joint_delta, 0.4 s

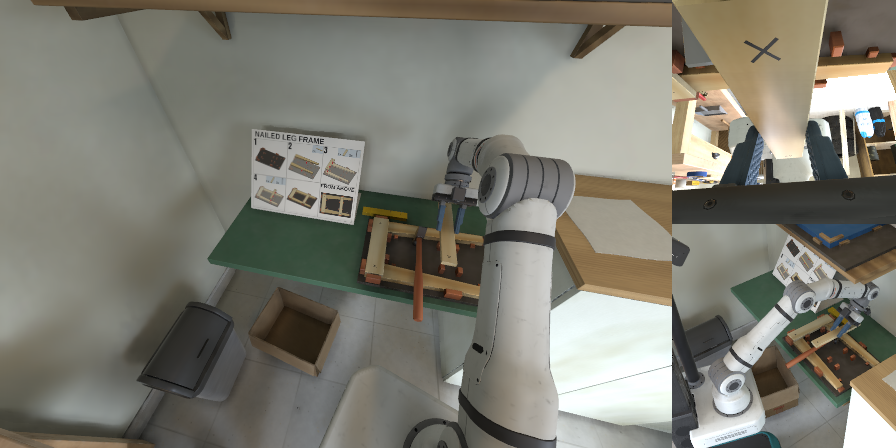R joints -15 50 66 0 108 0, 564 137 981, -68 -18 -71, 26 -97 0, 37. Torso joints 477. Base. Head 29 47. Camera -7 189 1508, 60 33 -73, 49 -87 0

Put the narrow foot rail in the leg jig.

R537545500462454456490 B500500500 E501500
